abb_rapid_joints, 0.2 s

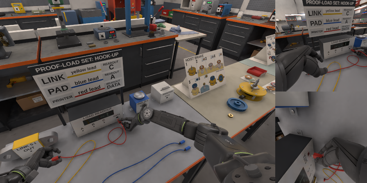R joints 36 40 -53 66 103 -37 118, 617 -199 889, 62 78 -3, -4 0 -100, 2, tips 13 28 104, 13 48 105, 6 37 56, -8 35 49, -18 34 45. L joints 70 58 -104 117 2 -28 122, 500 106 988, 13 -62 -77, -99 0 -17, 11, tips 13 -22 104, 13 -56 105, 5 -36 63, -8 -33 56, -18 -33 50. Torso joints 827. Base. Head -29 38. Camera 129 -42 1510, 69 -38 -62, -49 -87 0
T_ROB_R: MoveAbsJ [36.2,40.2,-52.7,66.3,103.2,-36.7,117.6], vmax, fine, tool0;
T_ROB_R: g_MoveTo 2.2;
T_ROB_R: Set_thumb [13.2,27.8,104.3];
T_ROB_R: Set_index [13.3,48.3,105.3];
T_ROB_R: Set_middle [5.6,37.0,55.7];
T_ROB_R: Set_ring [-8.2,34.9,49.5];
T_ROB_R: Set_little [-17.8,33.9,45.1];
T_ROB_L: MoveAbsJ [70.5,58.1,-103.7,117.3,1.6,-28.2,122.5], vmax, fine, tool0;
T_ROB_L: g_MoveTo 11.4;
T_ROB_L: Set_thumb [12.9,-22.4,104.0];
T_ROB_L: Set_index [12.8,-56.3,105.2];
T_ROB_L: Set_middle [5.0,-36.5,62.7];
T_ROB_L: Set_ring [-8.4,-33.4,55.6];
T_ROB_L: Set_little [-17.8,-32.8,50.1];
Set_torso [826.8];
Set_base [0.0,0.0,0.0];
Set_head [-29.2,38.1];

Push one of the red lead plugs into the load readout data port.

T_ROB_R: MoveAbsJ [37.5,38.7,-52.6,63.6,103.3,-37.8,116.7], vmax, fine, tool0;
T_ROB_R: g_MoveTo 0.0;
T_ROB_R: Set_thumb [13.4,34.4,102.3];
T_ROB_R: Set_index [13.9,41.5,102.7];
T_ROB_R: Set_middle [5.6,36.9,55.3];
T_ROB_R: Set_ring [-8.3,34.9,49.4];
T_ROB_R: Set_little [-17.7,34.6,44.3];
T_ROB_L: g_MoveTo 10.9;
T_ROB_L: Set_index [13.1,-56.2,104.8];
T_ROB_L: Set_middle [5.0,-36.4,62.7];
T_ROB_L: Set_ring [-8.4,-33.4,56.1];
T_ROB_L: Set_little [-17.5,-32.7,50.6];
Set_base [0.0,0.2,0.0];
